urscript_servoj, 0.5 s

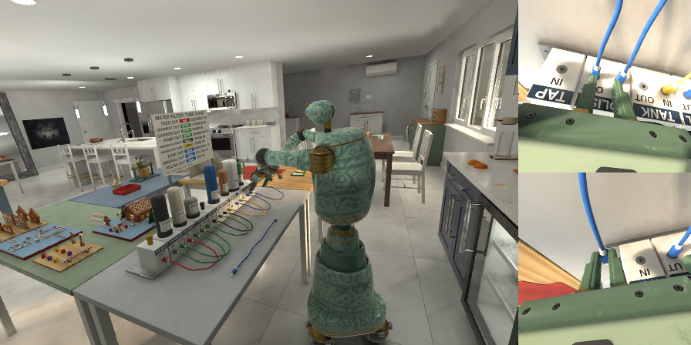R joints 110 38 -128 105 -141 58 -110, 570 -211 80, 50 0 -86, 0 100 0, 13. L joints 101 -8 -116 66 -129 71 -114, 601 -73 98, 51 0 -86, 0 100 0, 24. Torso joints 302. Base. Camera -147 1317 654, 43 -86 -27, -90 -42 -8
servoj([1.9155, 0.6669, -2.2368, 1.8380, -2.4613, 1.0082, -1.9122]) # right
rq_move(225) # right
servoj([1.7645, -0.1380, -2.0207, 1.1508, -2.2537, 1.2428, -1.9962]) # left
rq_move(199) # left
set_torso([0.302])
set_base([0.000, 0.000, 0.0000])

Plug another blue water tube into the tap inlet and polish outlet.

servoj([1.8505, 0.4795, -2.1797, 1.6891, -2.4218, 1.0393, -1.8898]) # right
rq_move(255) # right
servoj([1.8588, 0.0755, -2.0423, 1.4410, -2.2871, 1.2398, -1.9252]) # left
set_base([0.000, 0.000, 0.0001])
